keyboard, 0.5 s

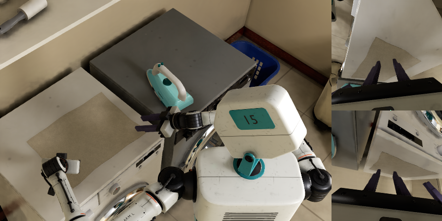R -3 1488 1107, -77 56 32, -38 0 -92, 46. L -277 1496 909, 2 82 57, -100 0 3, 46. Camera 1567, 5 78 62, 100 -7 0

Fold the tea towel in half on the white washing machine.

R> a1 f6 s1
